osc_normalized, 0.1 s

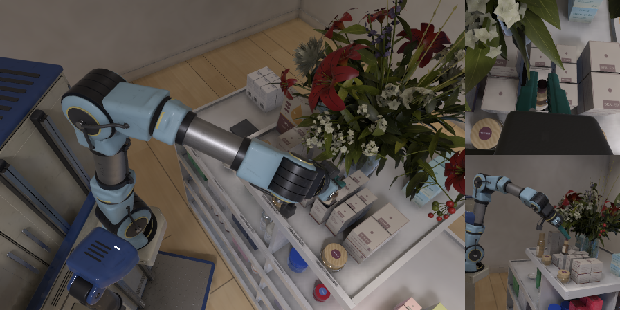R 263 -664 191, 51 -50 -69, -71 -70 -1, 10. Camera -168 -500 809, 59 12 -80, 20 -98 0

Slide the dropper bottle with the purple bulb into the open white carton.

[0.000, 0.000, 0.000, 0.000, 0.000, 0.000, 0.81]
